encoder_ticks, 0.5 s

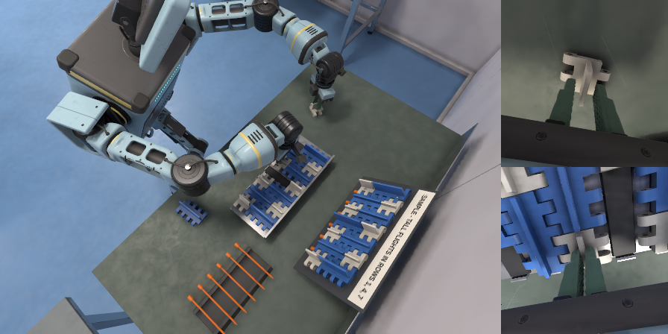R joints 118 10 -89 67 -90 91 -103, 592 -39 70, 0 -1 -100, -34 -94 0, 5. L joints 124 30 -105 61 -79 82 -111, 647 269 46, 0 -1 -100, 64 -77 0, 24. Torso joints 396. Base. Camera 661 -503 962, -16 40 -90, 93 36 -1
3395,2160,1031,2807,1025,3085,875,5,3454,2392,854,2742,1147,2982,784,24,396,0,0,2048

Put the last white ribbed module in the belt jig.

3394,2160,1031,2808,1024,3084,875,20,3453,2392,854,2742,1146,2981,784,0,396,0,0,2048
